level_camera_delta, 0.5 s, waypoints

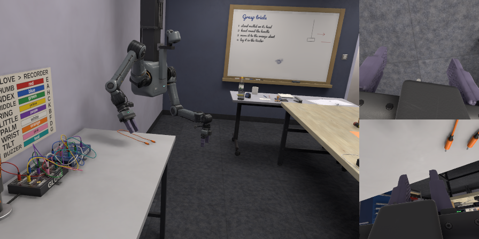R -242 536 1526, 50 80 -32, 54 0 84, 32. L 245 821 2093, 0 100 0, -42 0 -91, 94. Base. Camera 1436, 1 29 96, 100 -5 0

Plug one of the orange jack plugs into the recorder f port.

R565547538478520471500 L500500500 B500500500
